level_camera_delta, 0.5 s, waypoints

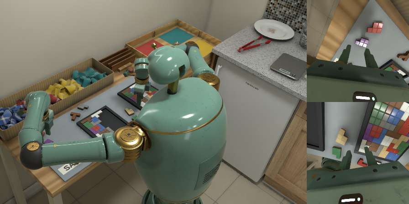R 30 1143 1288, 0 100 -1, 20 1 98, 40. L -377 1129 990, 0 100 0, 32 0 95, 42. Base. Camera 1215, 6 67 74, 100 -9 0

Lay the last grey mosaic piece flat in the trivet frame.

R613510540500566500500 B500500500
